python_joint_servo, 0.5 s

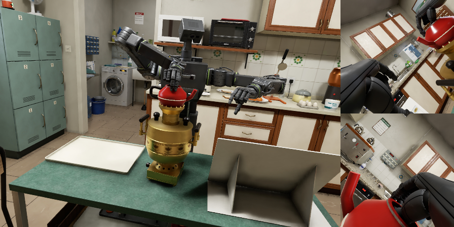R joints 125 17 -117 110 34 -75 110, 593 5 394, 67 0 -75, 75 3 67, 2, tips 12 32 104, 21 46 105, 6 47 105, -8 36 47, -18 36 43. L joints 87 80 -84 115 101 -16 -10, 549 238 343, 50 -40 -77, -61 47 -64, 42, tips 12 -2 104, 12 -78 106, 5 -36 62, -8 -34 55, -18 -33 50. Torso joints 703. Base. Camera 1371 96 532, -95 -12 -29, -15 99 8
right.servo_j([2.181, 0.297, -2.039, 1.922, 0.598, -1.305, 1.919])
right.gripper.move(0.002)
right.move_thumb(0.012, 0.032, 0.104)
right.move_index(0.021, 0.046, 0.105)
right.move_middle(0.006, 0.047, 0.105)
right.move_ring(-0.008, 0.036, 0.047)
right.move_little(-0.018, 0.036, 0.043)
left.servo_j([1.518, 1.393, -1.463, 2.008, 1.768, -0.287, -0.182])
left.gripper.move(0.042)
left.move_thumb(0.012, -0.002, 0.104)
left.move_index(0.012, -0.078, 0.106)
left.move_middle(0.005, -0.036, 0.062)
left.move_ring(-0.008, -0.034, 0.055)
left.move_little(-0.018, -0.033, 0.050)
torso.move(0.703)
base.move(0.000, 0.000, 0.000)

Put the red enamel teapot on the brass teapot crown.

right.servo_j([2.291, 0.316, -2.072, 1.965, 0.667, -1.271, 1.936])
right.gripper.move(0.023)
right.move_thumb(0.012, 0.021, 0.104)
right.move_index(0.020, 0.057, 0.105)
right.move_middle(0.005, 0.057, 0.105)
right.move_ring(-0.008, 0.034, 0.053)
right.move_little(-0.018, 0.033, 0.049)
left.servo_j([1.445, 1.534, -1.474, 1.908, 1.939, -0.492, -0.428])
left.gripper.move(0.060)
left.move_thumb(0.012, 0.010, 0.103)
left.move_index(0.013, -0.089, 0.104)
left.move_little(-0.017, -0.033, 0.049)
